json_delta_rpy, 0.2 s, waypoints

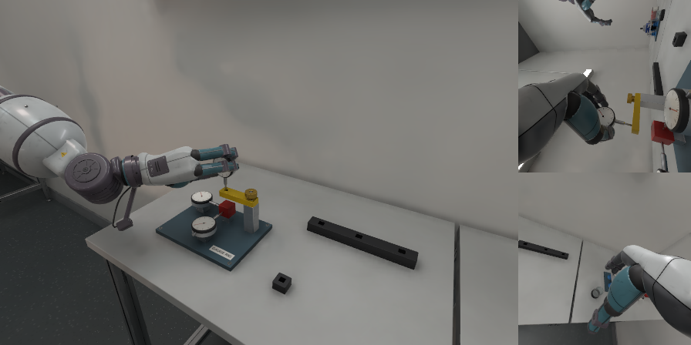R 655 -272 297, 0 0 -100, 100 0 0, 119, tips 21 -13 152, 30 130 154, 6 130 155. L 633 257 164, 95 15 -29, -30 77 -56, 47, tips 22 -24 153, 31 -91 154, 5 -92 154. Camera 364 -251 439, 53 72 -45, 81 -59 0

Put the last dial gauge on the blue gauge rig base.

{"right": {"position": {"x": 0.3, "y": 0.0, "z": 0.0}, "index": {"index_x": 0.0, "index_y": -0.1, "index_z": 0.0}, "middle": {"middle_x": 0.0, "middle_y": -0.1, "middle_z": 0.0}}, "left": {"position": {"x": 0.0, "y": 0.0, "z": -10.0}, "rotation": {"roll": -0.2, "pitch": 0.2, "yaw": -0.2}, "grip": 0.28, "thumb": {"thumb_x": 1.0, "thumb_y": -30.0, "thumb_z": -7.0}, "index": {"index_x": -1.0, "index_y": 20.6, "index_z": -4.9}, "middle": {"middle_x": 1.1, "middle_y": 12.0, "middle_z": -3.1}}}
